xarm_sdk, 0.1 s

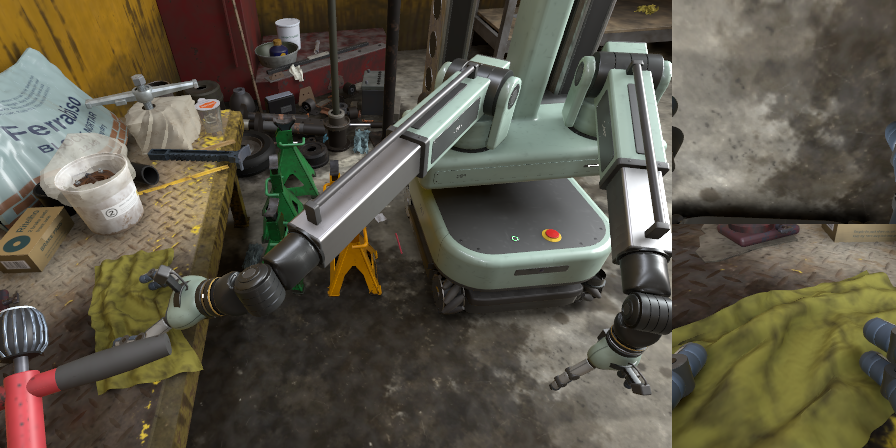R 490 -873 469, -19 -92 -35, -98 18 8, 99, tips 0 -59 146, 12 57 147, -12 58 147. L 566 -18 196, 0 0 -100, 0 -100 0, 126, tips 0 75 145, 12 -74 147, -12 -74 147. Camera 916 -546 1024, -73 3 -68, 8 100 -4
right.set_servo_cartesian([490.5, -873.1, 469.3, 166.9, -68.8, -88.0])
right.set_gripper_position(670)
right.move_thumb(0.0, -59.0, 145.6)
right.move_index(11.5, 57.5, 147.0)
right.move_middle(-11.5, 57.5, 147.0)
left.set_servo_cartesian([566.3, -18.3, 195.7, -179.9, 0.0, 0.0])
left.set_gripper_position(850)
left.move_thumb(0.0, 75.2, 145.4)
left.move_index(11.5, -74.1, 146.5)
left.move_middle(-11.5, -74.1, 146.5)

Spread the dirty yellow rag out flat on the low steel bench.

right.set_servo_cartesian([490.5, -873.3, 465.3, 166.9, -68.8, -87.9])
right.set_gripper_position(671)
right.move_thumb(0.0, -59.2, 145.6)
right.move_index(11.5, 57.8, 146.9)
right.move_middle(-11.5, 57.8, 146.9)
left.set_servo_cartesian([566.3, -18.2, 195.8, -180.0, 0.0, 0.0])
